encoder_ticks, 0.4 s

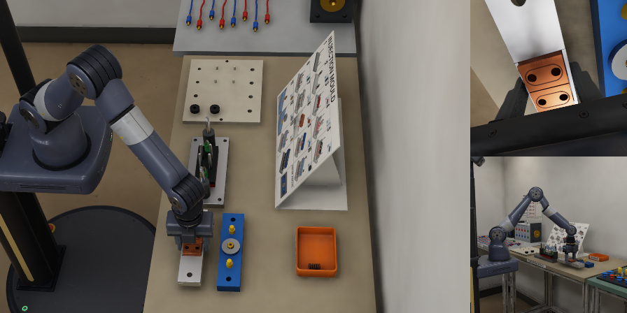R joints 35 48 82 0 50 54, 462 -280 34, -1 0 -100, 100 2 -1, 56. Torso joints 538. Base. Camera 698 -1220 1523, -8 64 -77, 100 8 -4
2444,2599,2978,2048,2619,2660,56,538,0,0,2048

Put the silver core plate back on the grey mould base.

2439,2496,2953,2048,2746,2665,45,539,0,0,2048
